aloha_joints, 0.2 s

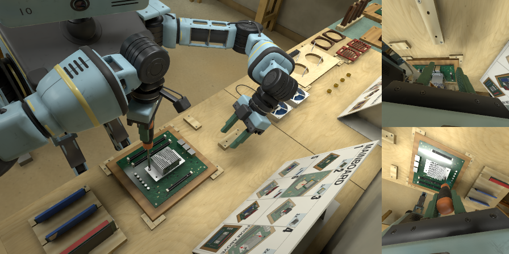R joints 141 14 -80 98 -67 102 -128, 416 -11 212, -2 -1 -100, 58 -81 -1, 29. L joints 118 54 -80 95 120 -86 -69, 501 226 93, -19 -50 -85, 94 -35 0, 53. Torso joints 359. Base. Camera 779 -249 721, -45 49 -75, 66 74 8
[2.066, 0.949, -1.404, 1.663, 2.088, -1.506, -1.202, 0.48, 2.461, 0.253, -1.404, 1.710, -1.161, 1.772, -2.232, 0.26, 0.359, 0.000, 0.000, 0.000]

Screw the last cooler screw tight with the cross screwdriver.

[2.059, 0.948, -1.407, 1.661, 2.085, -1.501, -1.206, 0.48, 2.466, 0.256, -1.429, 1.715, -1.159, 1.751, -2.305, 0.00, 0.362, 0.000, 0.000, 0.000]
